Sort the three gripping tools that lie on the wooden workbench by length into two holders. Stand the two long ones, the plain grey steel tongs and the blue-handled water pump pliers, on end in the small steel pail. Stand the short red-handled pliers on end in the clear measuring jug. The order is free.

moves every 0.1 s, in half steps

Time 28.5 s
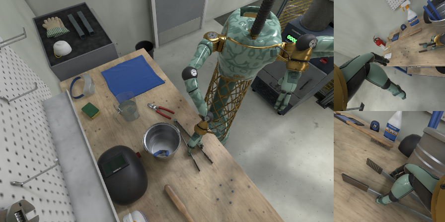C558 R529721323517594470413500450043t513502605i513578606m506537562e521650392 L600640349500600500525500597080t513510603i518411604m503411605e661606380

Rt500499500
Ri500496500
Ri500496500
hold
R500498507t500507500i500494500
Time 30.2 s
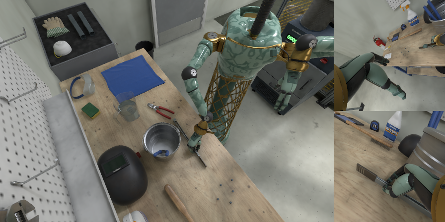C558 R529721323517594470413500450000t513530602i514546603m506537554e521650392 L600640348500600500525500597080t513510603i518411604m503411605e661606380

Ri501491497m500501499
Rt501511497i501490497
R501498506
R503496507t501512496i502489496
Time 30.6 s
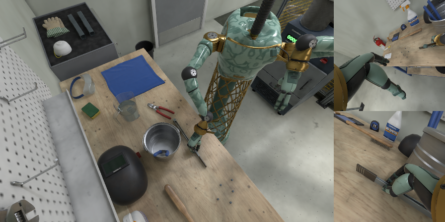C558 R529721323517594470413500450000t513530603i514546604m506538553e521650392 L600640348500600500525500597080t513510603i518411604m503411605e661606380

hold
Rt501513495i502488495
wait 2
R501468506
R503436507
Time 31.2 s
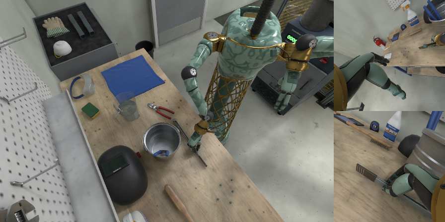C558 R529718324517594470413500450000t513530603i514546604m506538553e520648392 L600640348500600500525500597080t513510603i518411604m503411605e661606380

R512414508t502515495i502486494e488458507
R520398510500502500500t503518493i503483492
R521392511502506501500t503521491i504480490
R516394512502510501500t504524488i505477487
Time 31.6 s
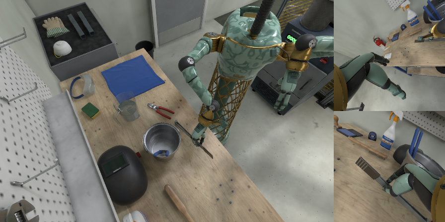C558 R531700325517594470412500452000t513531603i514545604m506538553e518636395 L600640349500600500525500597080t513510603i518411604m503411605e661606380

R499396516500512500500t504527486i505474485
R481398521497514498500t505530483i506472482
R474412526485514493500t505529484
R475428527473512490500
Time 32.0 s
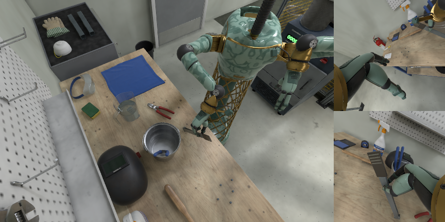C558 R529676329515592463408500461000t513532603i514545604m506538553e514625401 L600640348500600500525500597080t513510603i518411604m503411605e661606380

R477426528467512488500
R480414528467512488500e468490546
R484406525469512489500
R488400523470512491500
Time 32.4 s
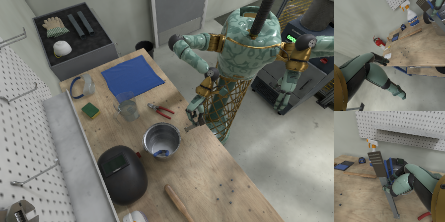C558 R524657333519578440405500470000t513532603i514545604m506538553e507622413 L600640349500600500525500597080t513510603i518411604m503411605e661606380

R491398525472512492500
R490400527474512493500
R487402525473514494500
R476408518473516494500
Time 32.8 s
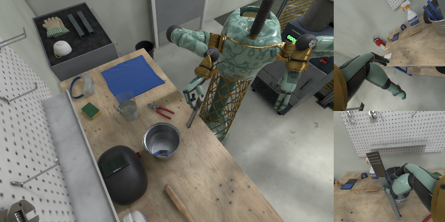C558 R521635338516562424402500479000t513532603i514545604m506538553e505618421 L600640349500600500525500597080t513510603i518411604m503411605e661606380

R449434505476516497500
R420466491482516498500
R405488482488516500500
R404498476494516501500
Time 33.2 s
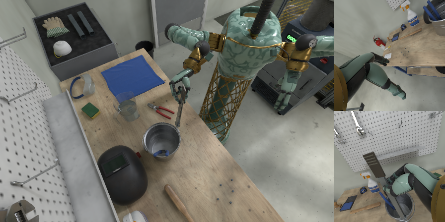C558 R504625336508551414400500491000t512532603i514545604m506538553e503619425 L600640349500600500525500597080t513510603i518411604m503411605e661606380

R414500475497516501500
R432498480499518502500
R465498492
R494498501t507529484
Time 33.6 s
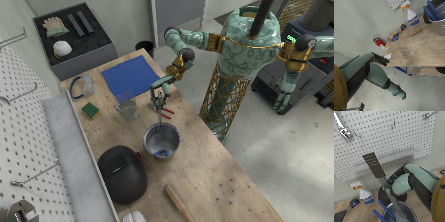C558 R488625331499550414400500502000t512532603i514545604m506538553e503620422 L600640348500600500525500597080t513510603i518411604m503411605e662606380

hold
hold
hold
R502500501
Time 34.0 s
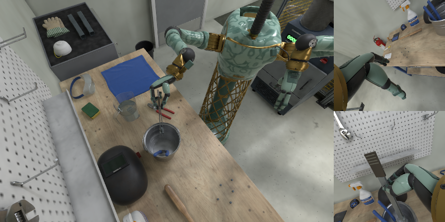C558 R488625332498550413400500502000t513532603i514545604m506538553e503620422 L600640349500600500525500597080t513510603i518411604m503411605e662606380

R502520504501502498500e497514491
R507554512500500496500
R505578522496500495500
R504588534492500495500
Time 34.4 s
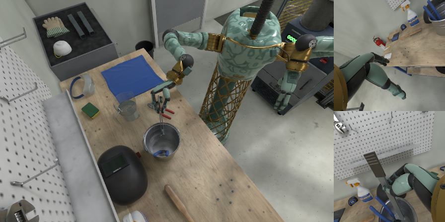C558 R489633333499550413400502502000t513532603i514545604m506538553e500626424 L600640348500600500525500597080t513510603i518411604m503411605e661606380

R502592544486500496500
R501590550481500497500
R504584550481498497500
R504578545481498497500
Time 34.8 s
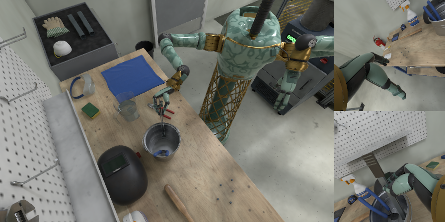C558 R488655343501537407400505501000t513532603i514545604m506538553e495638436 L600640349500600500525500597080t513510603i518411604m503411605e662606380

R503568535484500499500
R503554525488500500500
R502542516494500498500
R501532510
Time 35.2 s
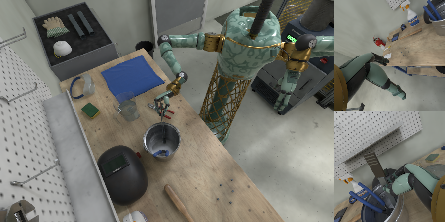C558 R488668349501527404400506501000t513532603i514545604m506538553e494644440 L600640349500600500525500597080t513510603i518411604m503411605e662607380

R502520508500500500500
hold
hold
hold
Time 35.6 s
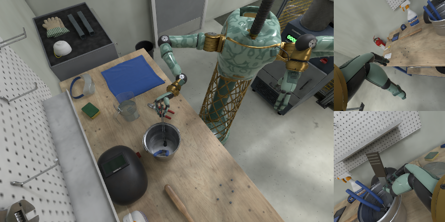C558 R488671349501527404400507501000t513531603i514545604m506538553e494644441 L600640349500600500525500597080t513510603i518411604m503411605e662606380

hold
hold
hold
R504498500
hold
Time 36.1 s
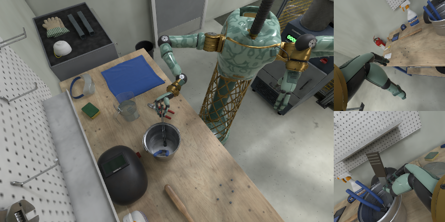C558 R488671349501527404400507501000t513532603i514545604m506538553e494644440 L600640349500600500525500597080t513510603i518411604m503411605e661606380

hold
R502500501t507529484i506473483
hold
Rt505523489i504479488
Rt501508497i501492497
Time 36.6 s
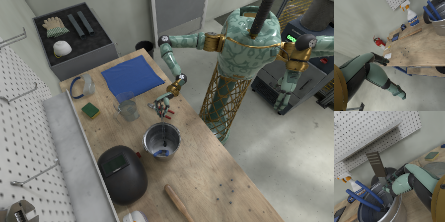C558 R488671349501527404400507501000t514531603i514545604m506538553e494644440 L600640349500600500525500597080t513510603i518411604m503411605e661606380

Rt500499500i500501500
Rt500498500i500502500
Rt500497500i500503500
Rt500497500i500503500
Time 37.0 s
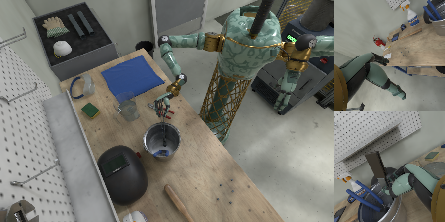C558 R488671349501527404400507501006t513526604i514551605m506538553e494644440 L600640349500600500525500597080t513510603i518411604m503411605e661606380

Rt500489500i499512500m500499504
Rt500479500i499523499m500500504
Rt500470498i499532497m500499506
Rt501465495i501537494m500499506
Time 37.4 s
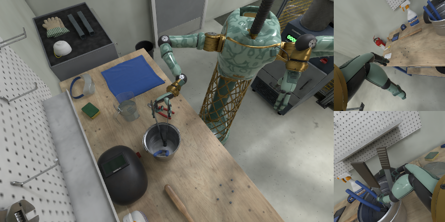C558 R488671349501528404400507500046t513500604i512580604m506537558e494644440 L600640349500600500525500597080t513510603i518411604m503411605e661607380

Rt501470492i502529492
Rt500490498i501508498
Rt500504502i500493503
Rt499510504i499490504
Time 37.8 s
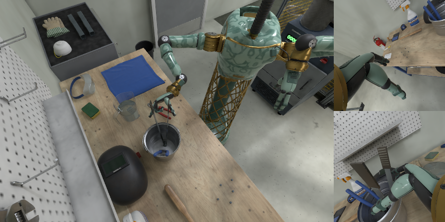C558 R488671349501528404400507500066t513485601i513591603m506536562e494644440 L600640349500600500525500597080t513510603i518411604m503411605e661606380

hold
hold
hold
Ri500503499
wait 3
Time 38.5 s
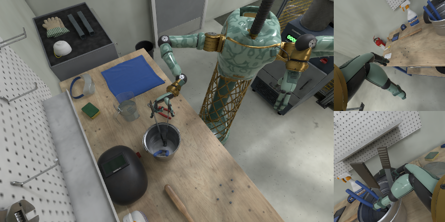C558 R488671349501528404400507501059t512490603i513587605m506536562e494644440 L600640349500600500525500597080t513510603i518411604m503411605e661606380

hold
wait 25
R502486527
R501474550502498501500
R500474555510490506500
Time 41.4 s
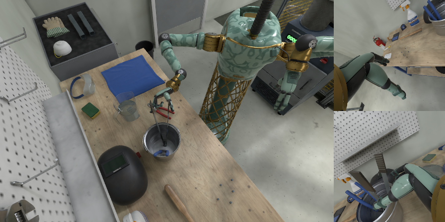C558 R488668356503530404400506499059t512490603i513587605m506536562e494646447 L600640348500600500525500597080t513510603i518411604m503411605e661606380

R502478549519482515500
R504482545524480518500
R505486541525480516500
R506492539525478516500
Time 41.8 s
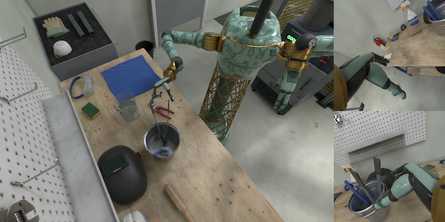C558 R488665366512547412401496484059t512490603i513587605m506536562e498652461 L600640349500600500525500597080t513510603i518411604m503411605e661607380

R507500540524478518500
R507510540524478518500
R509518537527478517500
R510526533527478517500
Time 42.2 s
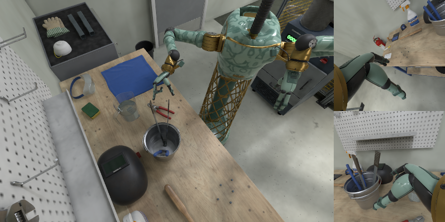C558 R490668374518565426407488466059t512490603i513587605m506536562e502653469 L600640349500600500525500597080t513510603i518411604m503411605e661607380

R510532525525480516500e506486513
R509536520525480516500
R507540514527478517500
R510540511525478516500
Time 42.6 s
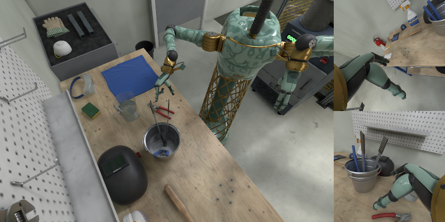C558 R491677378520580443415485449059t512490603i513587605m506536562e503651471 L600640349500600500525500597080t513510603i518411604m503411605e661607380

R512540508525480516500
R510542506525480516500
R508542505525478516500
R509542504525480516500
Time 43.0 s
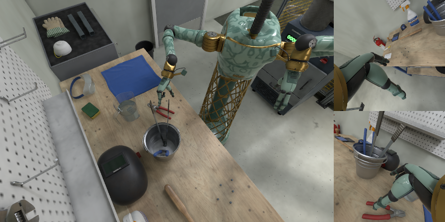C558 R493687380517591463427486433059t512490603i513587605m506536562e501649469 L600640349500600500525500597080t513510603i518411604m503411605e661607380

R511542502525480516500
R511540498525478516500
R509540497525480516500
R509542497525480516500
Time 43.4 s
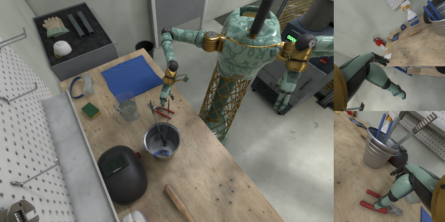C558 R494697380509598484440493421059t512490603i513587605m506536562e498647462 L600640349500600500525500597080t513510603i518411604m503411605e661607380

R509544497525480516500
R509548497522482514500
R509548497517484514500
R506530499
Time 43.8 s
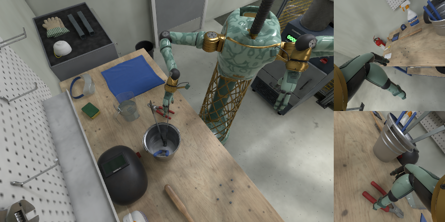C558 R495707379500600500451500413059t512490603i513587605m506536562e495647453 L600640348500600500525500597080t513510603i518411604m503411605e661607380

R504508500503498502500
hold
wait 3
R502500501
hold
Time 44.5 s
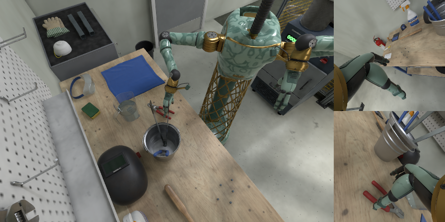C558 R495707379500600500451500413059t512490603i513587605m506536562e495647452 L600640349500600500525500597080t513510603i518411604m503411605e661607380

hold
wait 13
R505522503t501507502i500496501
R507546504t500510502i500495501
R508552503500498500500t500522503i500482503m500500499
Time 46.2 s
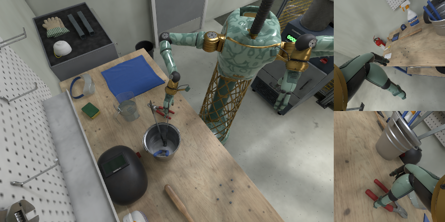C558 R495711379500600500451500413055t513493604i513584606m506536562e495648451 L600640349500600500525500597080t513510603i518411604m503411605e661607380

R506548502t500504501i500499500m499500501
R503538502t500514501i500490501m500500499
R502528504t500492498i500511497m500500501
R502516504t500502500i500503500m500500499
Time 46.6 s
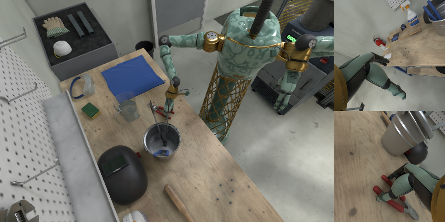C558 R496721380500600501452501412036t513505606i513570608m505536561e494649447 L600640349500600500525500597080t513510603i518411604m503411605e661606380

Rt501514500i501492500m500500498
Rt501523499i501481499m500500497
R502502501500500500500t501515499i501486500
Rt500509499i500490500m500500497
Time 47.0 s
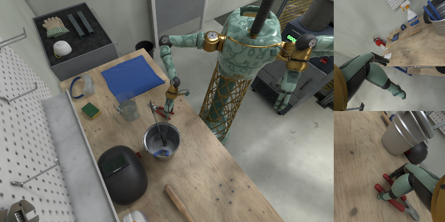C558 R496722380500600500452500412032t513509606i513572608m505536559e494649447 L600640349500600500525500597080t513510603i518411604m503411605e661606380

Rt500507499i501493500
Ri501492500m500500497
R501502503t500518498i501482499
R501500503t500519498i501480498m500500497
Rt500522496i501477496
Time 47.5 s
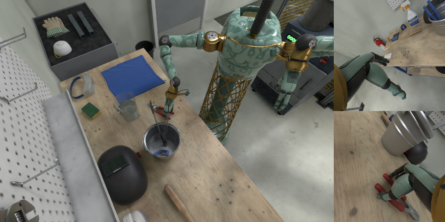C558 R496722380500600500452500412032t514510606i513571607m505536555e494649447 L600640349500600500525500597080t513510603i518411604m503411605e661606380

hold
Ri502478496m500501499
Rt500524495i502476495m500501499
Rt500525495i502475495
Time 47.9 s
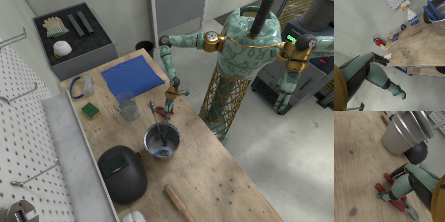C558 R496722380500600500452500412031t513510605i513570606m505537553e494649447 L600640349500600500525500597080t513510603i518411604m503411605e661606380

hold
hold
hold
hold
R498470506
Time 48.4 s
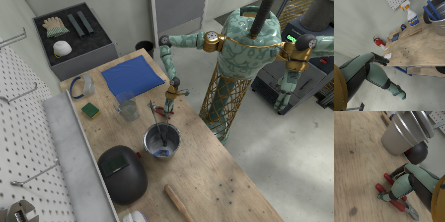C558 R496721380500600500452500412031t513510605i513570606m505537553e494649447 L600640349500600500525500597080t513510603i518411604m503411605e661606380

R493440515498502499500
R486422529498508496500
R477414543495514492500
R470422540489518484500
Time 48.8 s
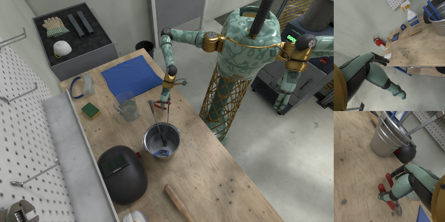C558 R491704387505600497445500416031t512510605i513570606m505537553e497647460 L600640349500600500525500597080t513510603i518411604m503411605e662606380

R462436530485520479500
R458450521482520476500e514494533
R459460512480520475500
R461464513479520477500
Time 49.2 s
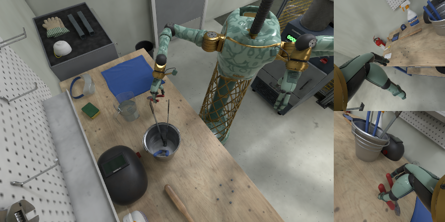C558 R482693390522595480433500426031t512510605i513570606m505537553e502647469 L600640349500600500525500597080t513510603i518411604m503411605e661607380

R465460518478520479500
R466452523478520479500
R468440524477522480500
R467430526476522482500
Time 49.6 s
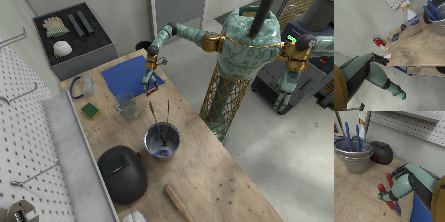C558 R474682394532586460422500437031t512510605i512570606m505537553e505649475 L600640349500600500525500597080t513510603i518411604m503411605e662607380

R467422529478522483500
R470414528478524483500
R473410528476524485500
R478410531475524487500e506492509
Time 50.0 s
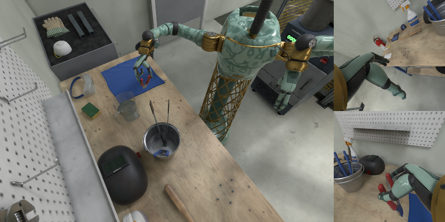C558 R467662399533572439412500452031t512510605i512570606m505537553e507650477 L600640349500600500525500597080t513510603i518411604m503411605e662607380

R482412531476526489500e508494510
R478422519478528490500e500496500
R467438500478530493500e489490488
R445462472483530496500e477482473
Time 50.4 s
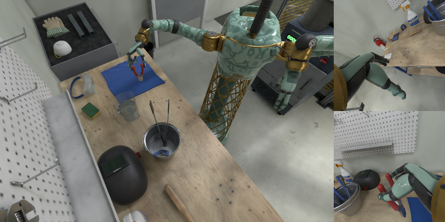C558 R460646401522559422404500472031t511510605i512570606m505537553e508648478 L600640349500600500525500597080t513510603i518411604m503411605e662607380

R428480446488530497500
R424492430491530499500t504524495i503476496
R429498426497530501500
R445500438499532502500
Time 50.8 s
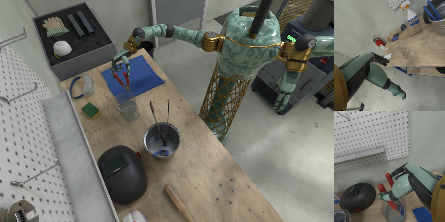C558 R442645386506555416400501494031t512510605i513570606m505537553e499644464 L599640348500600500525500597080t513510603i518411604m503411605e661607380

R462498456501532503500
R482498479501522503500
R498498496
hold
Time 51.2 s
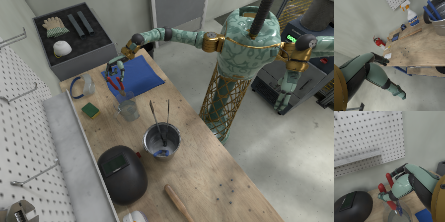C558 R437645381495555416400500507031t513511605i514570606m505537553e496644457 L600640349500600500525500597080t513510603i518411604m503411605e662607380

R503498502499500502500
hold
hold
R504500500
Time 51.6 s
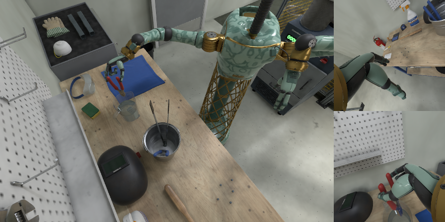C558 R437645381494554416400500507031t513511605i514570606m505537553e496644457 L600640349500600500525500597080t513510603i518411604m503411605e662607380

hold
R505510510494500501500
R504530519479500503500
R504554519475500503500
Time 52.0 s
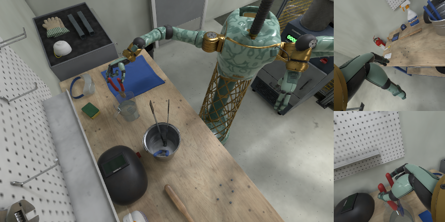C558 R437650383493546411400499507031t513511605i514570606m505537553e498644461 L600640349500600500525500597080t513510603i518411604m503411605e662607380

R504578512482500503500
R506592499
R508594488503500499500
R508586484508500498500
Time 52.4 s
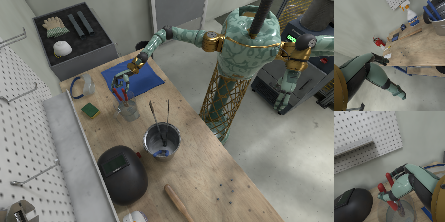C558 R437670382493542410400499507031t513511605i514570606m505537553e499647464 L600640349500600500525500597080t513510603i518411604m503411605e662607380

R508576484510500499500
R506562490510500499500
R504546498507500500500
R502534501504500500500
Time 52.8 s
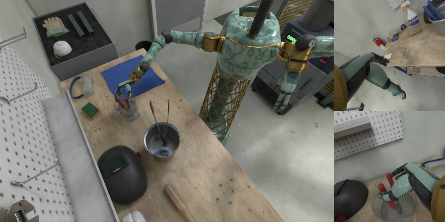C558 R438682380494547412400499507031t513511605i514570606m505537553e497649459 L600640348500600500525500597080t513510603i518411604m503411605e662607380

R503526502503500499500
R503518502
hold
hold
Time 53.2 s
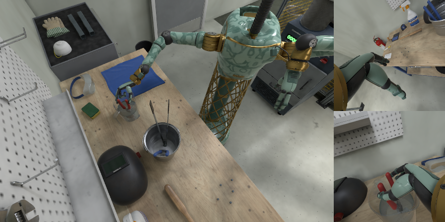C558 R438686379494548412400499506030t514511605i514570606m505537553e497650458 L600640349500600500525500597080t513510603i518411604m503411605e662607380

hold
hold
R501498503500500500500
hold
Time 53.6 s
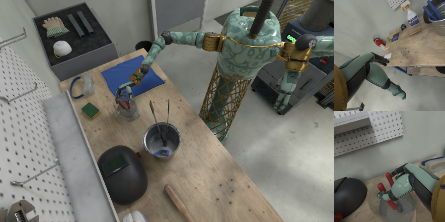C558 R437686379494548412400499506030t514511605i514570606m505537553e497650457 L600640349500600500525500597080t513510603i518411604m503411605e661607380

hold
hold
Rt501521496i501478496
R505500503t500510499i500490499
